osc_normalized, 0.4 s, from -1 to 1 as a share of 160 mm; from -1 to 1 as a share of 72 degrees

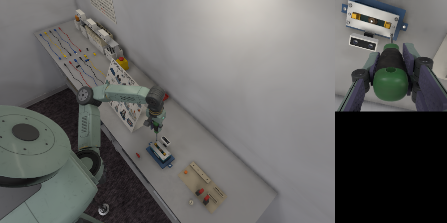R 599 -35 230, 0 0 -100, -17 99 0, 30. Base. Camera 232 -424 1094, 45 39 -81, 68 -73 3

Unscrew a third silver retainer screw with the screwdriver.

[0.001, 0.002, 0.000, 0.000, 0.001, 0.551, 0.99, 0.000, 0.000, 0.000]
